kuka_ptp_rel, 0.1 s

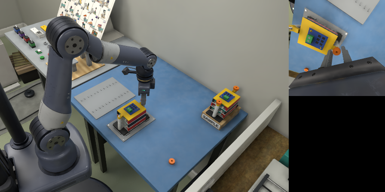R joints -7 26 92 0 62 -143, 474 49 106, 0 0 -100, 51 86 0, 32. Torso joints 520. Base. Camera 72 -612 878, 38 61 -70, 87 -49 4

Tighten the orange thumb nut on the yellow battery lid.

PTP_REL {A1 0.08, A2 0.07, A3 -0.06, A4 0.03, A5 0.03, A6 -6.82}
GRIP(0.0)
